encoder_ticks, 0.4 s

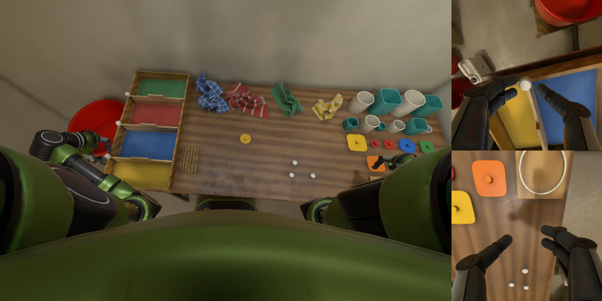R joints 75 7 110 40 -102 118, 259 -610 127, 0 0 -100, -100 -2 0, 45, tips 0 -32 146, 12 30 147, -12 30 147. L joints 56 4 108 37 -100 110, 361 529 93, -3 5 -100, 91 -41 -5, 28, tips 0 23 146, 12 -22 147, -12 -22 147. Torso joints 657. Base. Head 0 69. Camera 88 0 836, 36 0 -93, 0 -100 0
2898,2125,3298,2499,892,3389,45,0,-32,146,12,30,147,-12,30,147,2682,2093,3275,2469,908,3301,28,0,23,146,12,-22,147,-12,-22,147,657,0,0,2048,2048,2831

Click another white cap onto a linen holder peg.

2898,2125,3298,2499,892,3389,45,0,-32,146,12,30,147,-12,30,147,2682,2095,3278,2470,904,3304,21,0,17,146,12,-16,147,-12,-17,147,657,0,0,2048,2048,2830
